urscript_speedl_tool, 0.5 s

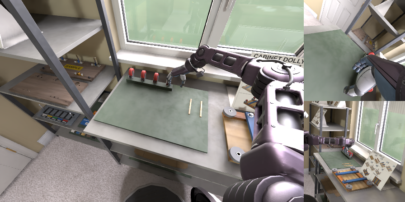R 125 433 492, 0 100 0, -97 0 26, 50, tips 13 8 104, 18 71 106, 3 71 105, -11 71 102, -23 73 92. Base. Head -15 49. Camera 560, 0 75 66, 100 0 0

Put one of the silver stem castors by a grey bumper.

speedl(in_tool([-0.069, 0.038, -0.001, 0.01, -0.34, 0.00]), a=5)
rq_move(97)
set_thumb([0.000, 0.000, 0.000])
set_index([0.000, 0.000, 0.000])
set_middle([0.000, 0.000, 0.000])
set_ring([0.000, 0.000, 0.000])
set_little([0.000, 0.000, 0.000])
set_base([0.000, 0.000, 0.000])
set_head([0.00, 0.00])
